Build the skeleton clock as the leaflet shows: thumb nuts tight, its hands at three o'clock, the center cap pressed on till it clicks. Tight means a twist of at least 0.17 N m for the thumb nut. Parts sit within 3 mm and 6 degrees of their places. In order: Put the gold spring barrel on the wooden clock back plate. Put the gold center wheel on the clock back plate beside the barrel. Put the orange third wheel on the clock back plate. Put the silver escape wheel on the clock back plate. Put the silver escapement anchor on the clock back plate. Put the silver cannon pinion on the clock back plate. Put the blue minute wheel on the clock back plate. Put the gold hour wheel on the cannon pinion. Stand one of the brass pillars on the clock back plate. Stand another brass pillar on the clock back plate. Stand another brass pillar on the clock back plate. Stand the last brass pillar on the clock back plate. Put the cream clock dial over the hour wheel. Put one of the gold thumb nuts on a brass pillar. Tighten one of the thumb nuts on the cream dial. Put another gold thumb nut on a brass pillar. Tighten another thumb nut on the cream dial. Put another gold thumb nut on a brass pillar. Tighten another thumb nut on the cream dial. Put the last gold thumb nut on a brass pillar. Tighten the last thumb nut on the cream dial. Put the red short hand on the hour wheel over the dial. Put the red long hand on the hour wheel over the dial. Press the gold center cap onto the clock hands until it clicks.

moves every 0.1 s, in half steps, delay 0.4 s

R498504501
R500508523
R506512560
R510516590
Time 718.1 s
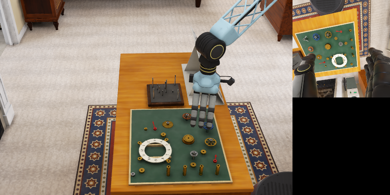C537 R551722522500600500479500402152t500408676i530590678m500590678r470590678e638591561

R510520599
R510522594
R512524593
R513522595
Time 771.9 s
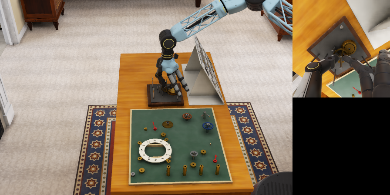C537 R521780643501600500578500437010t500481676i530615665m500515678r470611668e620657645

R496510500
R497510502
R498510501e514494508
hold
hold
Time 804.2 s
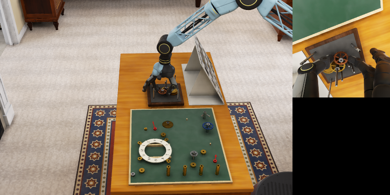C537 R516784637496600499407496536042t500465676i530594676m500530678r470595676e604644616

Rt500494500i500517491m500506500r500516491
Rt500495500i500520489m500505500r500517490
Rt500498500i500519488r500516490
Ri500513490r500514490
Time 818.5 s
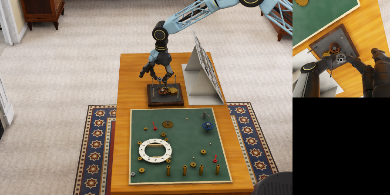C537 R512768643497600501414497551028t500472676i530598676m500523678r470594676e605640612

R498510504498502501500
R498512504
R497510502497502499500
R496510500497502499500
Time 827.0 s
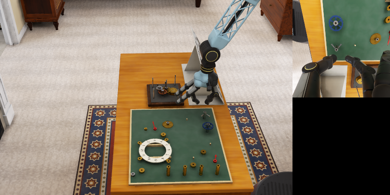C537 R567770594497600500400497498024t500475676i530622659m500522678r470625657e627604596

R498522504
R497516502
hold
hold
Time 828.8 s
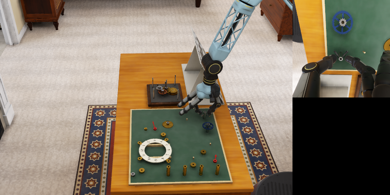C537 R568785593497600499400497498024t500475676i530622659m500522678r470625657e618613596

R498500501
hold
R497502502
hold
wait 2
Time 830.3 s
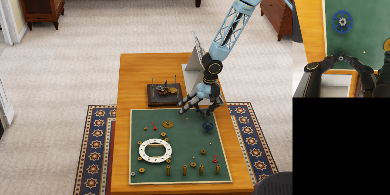C537 R568784593497600499400497498012t500481676i530624657m500516678r470625657e618612596

Ri500493506m500491497r500493506
Rt500506498i500492506m500491497r500492506
Ri500492506r500492506
Ri500492506r500492506
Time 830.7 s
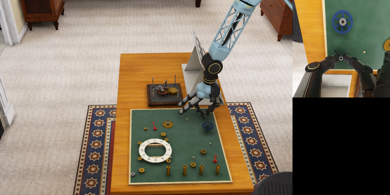C537 R568784593497600499400497498009t500482676i530620661m500515678r470620661e618612596

Ri500492505r500492505
Ri500492505r500492505
Ri500492505r500493504
Ri500492504r500493504
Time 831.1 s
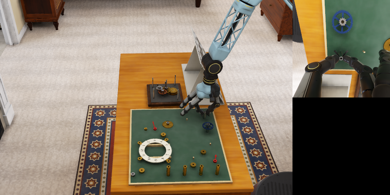C537 R568784593497600499400497498009t500482676i530612667m500515678r470612667e618612596

hold
Ri500496502r500495502
R498502501i500495502
R498498501r500497501
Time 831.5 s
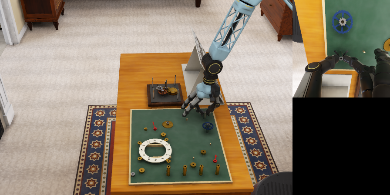C537 R568784593497600499400497498009t500482676i530600674m500515678r470602673e618612596

R497494499r500497501
R497492499
R498492501
R497492502
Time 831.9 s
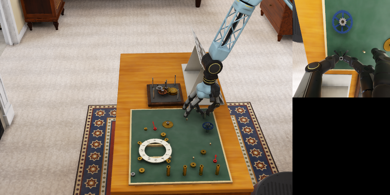C537 R568784593497600499400497498009t500482676i530596676m500515678r470597675e618612596

R497492502
R498492501
R499492503
hold
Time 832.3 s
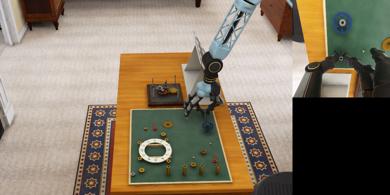C537 R568782593497600499400497498009t500482676i530595676m500515678r470595676e620611596

R498500501
hold
hold
hold
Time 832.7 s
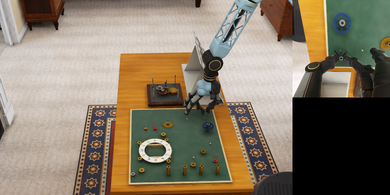C537 R568780594497600500400497498009t500482676i530595676m500515678r470595676e621610596

R489488502
R481474504
R477464504
R476466507
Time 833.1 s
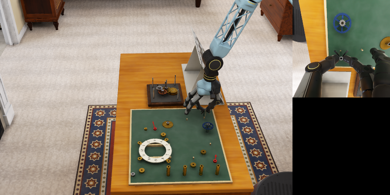C537 R568780593497600499400497498009t500482676i530595676m500515678r470595676e621609596

R456470517498494501500
R435474527498488501500
R419478532498486501500e506514536
R415480533498486501500e501518537
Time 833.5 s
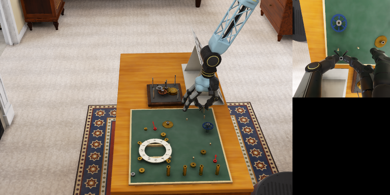C537 R565773594497600500400497498009t500482676i530595676m500515678r470595676e625607596

R415476533497484502500
R417474533497484502500
R417476533498484504500
R419476532498486504500
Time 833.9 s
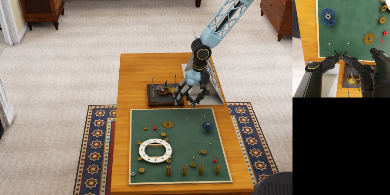C537 R548767600496600498401496488009t500482676i530595676m500515678r470595676e624611603

R418476531498486504500
R422478537498486501500
R438488552498490501500
R457498568
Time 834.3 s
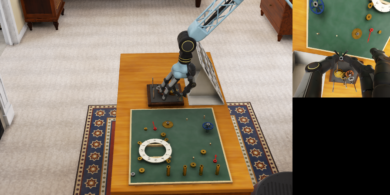C537 R534762606495600496403495478009t500482676i530595676m500515678r470595676e621617609

R471504580
R471504583
R471506583
R470506581
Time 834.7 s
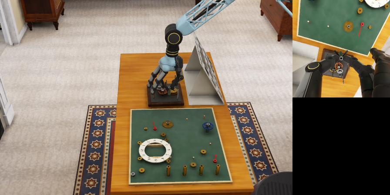C537 R521758617495600494404494472009t500482676i530595676m500515678r470595676e617625615

R471506583
R471506583
R471506583
R474506577e503530528
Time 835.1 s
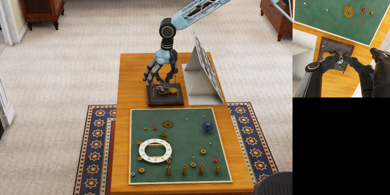C537 R515759634495600494404494472009t500482676i530595676m500515678r470595676e615632621

R482514551e506518522
R491524524e507502512
R498530504e508492505
R498530501e508492502
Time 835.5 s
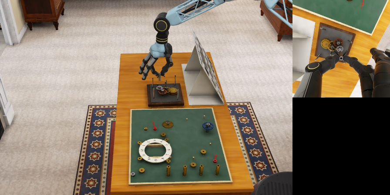C537 R510759649495600494404494472009t500482676i530595676m500515678r470595676e613642627

R499530503e509494504
R498528504
R498520504
hold
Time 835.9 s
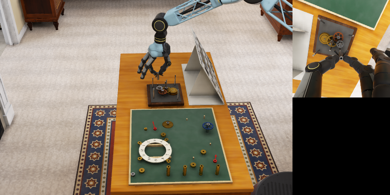C537 R510764651495600494404493472009t500482676i530595676m500515678r470595676e612646629

R497502502501500502500
R497502499
hold
hold
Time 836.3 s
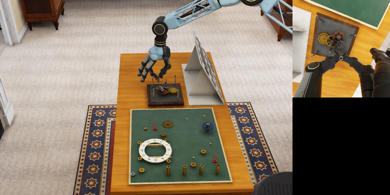C537 R510767651495600494404493472009t500482676i530595676m500515678r470595676e611648630

R498506501
R497508499
R497510499
R496510500
R498510501500502500500
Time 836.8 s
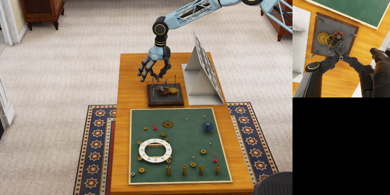C537 R510767651494600494404493472009t500482676i530595676m500515678r470595676e612647630

R498510501
R497508499
hold
hold
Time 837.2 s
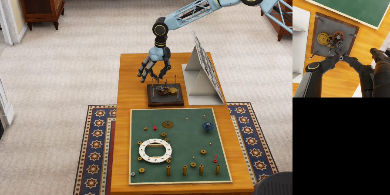C537 R510768651494600495404493472009t500482676i530595676m500515678r470595676e611648630

hold
R498506501
R497508502
R497510502
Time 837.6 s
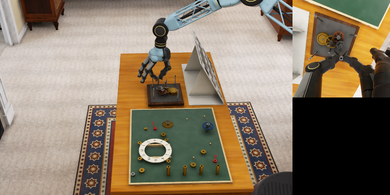C537 R510769651494600495404493473009t500482676i530595676m500515678r470595676e611648630

R497510502
R498510501
R498510501
R496510500
R496510500
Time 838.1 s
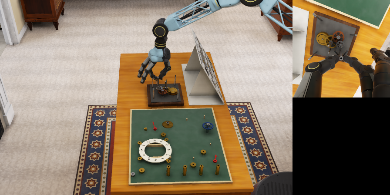C537 R510770651494600495404493473009t500482676i530595676m500515678r470595676e611648630

hold
hold
hold
R498510501
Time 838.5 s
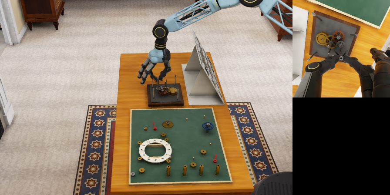C537 R510771651494600495404493473009t500482676i530595676m500515678r470595676e611649630

R498514501
R498518501
R498518501
R498518501
R498516501
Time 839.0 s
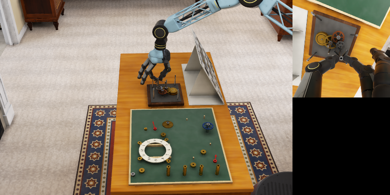C537 R510772651494600495404493473009t500482676i530595676m500515678r470595676e610650630

R497516499
R497516499
R497518499
R497518499
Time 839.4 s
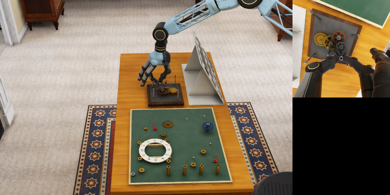C537 R510775651494600494404493473009t500482676i530595676m500515678r470595676e610651630

hold
hold
R498504501
hold
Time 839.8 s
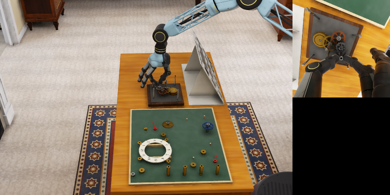C537 R510778651494600495404493473009t500482676i530595676m500515678r470595676e609653630

hold
R497506499
R497508499
R497510502
R497510502
R497510502t500505498m500490496
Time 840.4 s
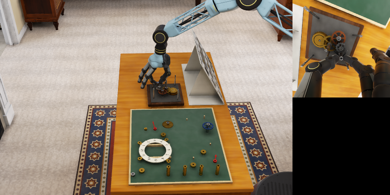C537 R510778651494600495404493473009t500483676i530595676m500515678r470595676e609653630

R497508499
hold
hold
hold
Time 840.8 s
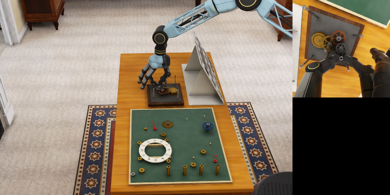C537 R510780651494600494404493473009t500482676i530595676m500515678r470595676e609654631

R498504501t500502499m500495498
Rt500501500m500499500
Rt500499500m500501500
hold
Rt500499500m500501500
Rt500498500
Rt500497500m500503500
hold
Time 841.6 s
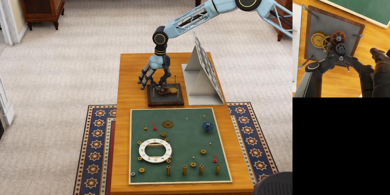C537 R510780651494600495404493473012t500481676i530595676m500516679r470595676e609654631

Ri500505497r500505498
Ri500515492r500515492
Ri500520488r500517491
Ri500517489r500516490
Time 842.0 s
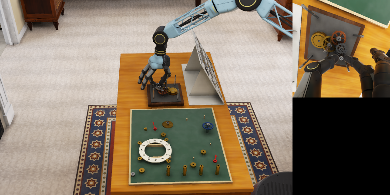C537 R510780651494600495404493473016t500479676i530595676m500518679r470595676e609654631

Ri500513491r500515489
Ri500508494r500511491
Ri500506495r500508493
R496502500i500505496
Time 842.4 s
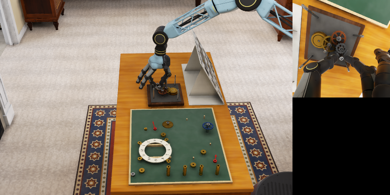C537 R510780651494600495404493473018t500478676i530611667m500520679r470610668e609654631

R497494502
R497484502
R498478501
R497478499
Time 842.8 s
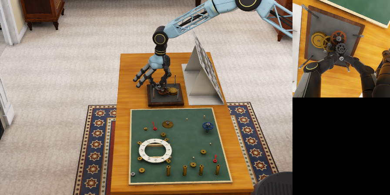C537 R510780651494600495404493473018t500478676i530622659m500520679r470623658e609654631

R497468499
R496456498
R498444497
R497450495
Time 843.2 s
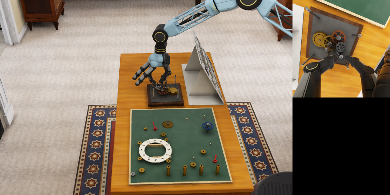C537 R510776651494600495404493473018t500478676i530624657m500520679r470624657e610651630

R496468498
hold
hold
hold
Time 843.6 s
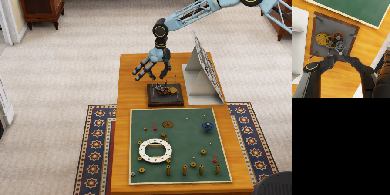C537 R510767650494600495404493473018t500478676i530624657m500520679r470624657e612645629

hold
Rt500496502m500504501
Rt500479506m500521505
Rt500459507m500542505
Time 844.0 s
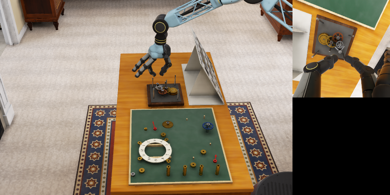C537 R510763650494600495404493473018t500478676i530624657m500520679r470624657e612644628

Rt500443501m500558500
Rt500447494m500546495
Rt500466493m500531494
Rt500482494m500514496
Rt500492497
